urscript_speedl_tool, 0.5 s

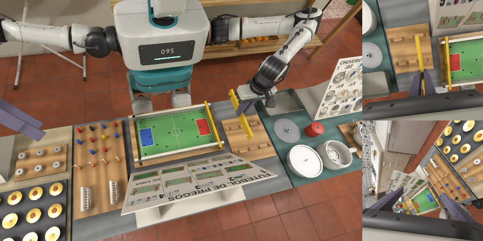R -333 464 200, 64 73 -25, -56 67 49, 128. L 305 654 388, 0 100 -1, -97 0 -24, 9. Base. Camera 747, 7 89 46, 100 -8 0

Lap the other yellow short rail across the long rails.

speedl(in_tool([-0.031, -0.062, 0.101, 0.40, -0.44, 0.50]), a=5) # right
rq_move(0) # right
speedl(in_tool([0.000, 0.000, 0.000, 0.00, 0.00, 0.00]), a=5) # left
rq_move(255) # left
set_base([0.000, 0.000, 0.000])
